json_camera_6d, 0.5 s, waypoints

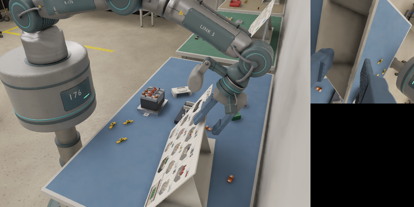R 134 51 761, -46 65 61, -85 -53 -7, 50. Base. Camera 732, -2 -82 -57
{"arm": {"position": [0.134, 0.051, 0.761], "rotation": [-0.273, 0.548, -0.791, -0.847, -0.527, -0.073], "gripper": 0.050}, "base": [0.000, 0.000, 0.000]}

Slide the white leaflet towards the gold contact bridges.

{"arm": {"position": [0.135, 0.065, 0.770], "rotation": [-0.274, 0.543, -0.794, -0.851, -0.521, -0.063], "gripper": 0.049}, "base": [0.000, 0.000, 0.000]}
